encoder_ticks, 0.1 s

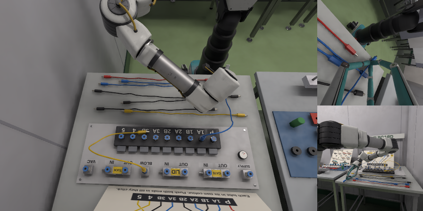R joints 85 51 -106 102 -56 75 117, 335 -78 20, -56 40 -72, -4 86 51, 0, tips 0 -5 200, 4 3 199, -5 4 200. Torso joints 309. Base. Camera 762 -381 654, -43 0 -90, 3 100 -1
3014,2623,837,3206,1414,2897,3379,0,0,-5,200,4,3,199,-5,4,200,309,0,0,2048

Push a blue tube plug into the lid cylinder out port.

3026,2627,843,3209,1421,2909,3385,9,0,8,195,-10,-5,193,12,-7,193,309,0,0,2048
